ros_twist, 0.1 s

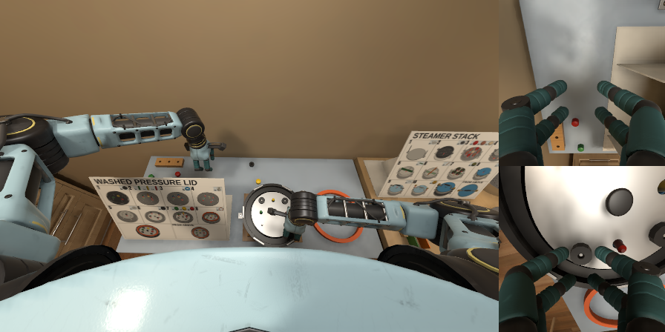R 231 -155 91, -2 -8 -100, 96 -27 0, 29, tips 18 -22 130, 19 23 131, -19 15 129, -19 -15 128. L 460 170 156, 0 0 -100, -100 3 0, 34, tips 18 25 131, 19 -25 131, -19 -25 131, -19 25 131. Base. Head 0 60. Camera 120 0 730, 49 0 -87, 0 -100 0

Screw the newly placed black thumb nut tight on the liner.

right_twist: {linear: {x: 0.039, y: 0.013, z: -0.007}, angular: {x: 0.00, y: -0.01, z: 1.84}}
right_gripper: {position: 0.020}
right_thumb: {thumb_x: 0.000, thumb_y: 0.000, thumb_z: 0.000}
right_index: {index_x: 0.000, index_y: 0.000, index_z: 0.000}
right_middle: {middle_x: 0.000, middle_y: 0.000, middle_z: 0.000}
right_ring: {ring_x: 0.000, ring_y: 0.000, ring_z: 0.000}
left_twist: {linear: {x: 0.000, y: 0.000, z: 0.000}, angular: {x: 0.00, y: 0.00, z: 0.00}}
left_gripper: {position: 0.034}
left_thumb: {thumb_x: 0.000, thumb_y: 0.000, thumb_z: 0.000}
left_index: {index_x: 0.000, index_y: 0.000, index_z: 0.000}
left_middle: {middle_x: 0.000, middle_y: 0.000, middle_z: 0.000}
left_ring: {ring_x: 0.000, ring_y: 0.000, ring_z: 0.000}
cmd_vel: {linear: {x: 0.000, y: 0.000}, angular: {z: 0.00}}
head: {pan: 0.00, tilt: 0.00}
